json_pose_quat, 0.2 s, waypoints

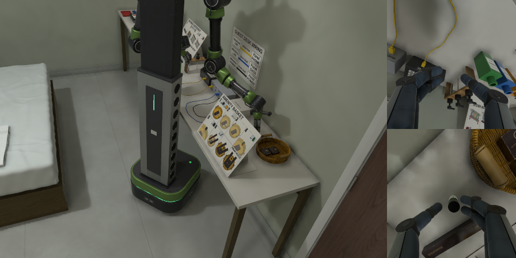R 114 -597 54, 3 -19 -98, -96 -29 2, 34, tips 0 -26 146, 12 24 146, -12 25 147. L 409 129 173, 41 -11 -91, 18 98 -4, 34, tips 0 26 145, 12 -25 146, -12 -25 147. Base. Camera -1458 -892 1208, 71 34 -62, 48 -87 8
{"right": {"position": [0.114, -0.597, 0.054], "rotation": [0.065, 0.800, -0.593, 0.069], "gripper": 0.034, "thumb": [0.000, -0.026, 0.146], "index": [0.012, 0.024, 0.146], "middle": [-0.012, 0.025, 0.147]}, "left": {"position": [0.409, 0.129, 0.173], "rotation": [0.214, 0.086, 0.972, -0.038], "gripper": 0.034, "thumb": [0.000, 0.026, 0.145], "index": [0.012, -0.025, 0.146], "middle": [-0.012, -0.025, 0.147]}, "base": [0.000, 0.000, 0.000]}

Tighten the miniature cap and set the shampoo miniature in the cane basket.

{"right": {"position": [0.113, -0.597, 0.054], "rotation": [0.040, 0.802, -0.595, 0.045], "gripper": 0.035, "thumb": [0.000, -0.027, 0.146], "index": [0.012, 0.025, 0.146]}, "left": {"thumb": [0.000, 0.027, 0.145], "index": [0.012, -0.026, 0.146]}}
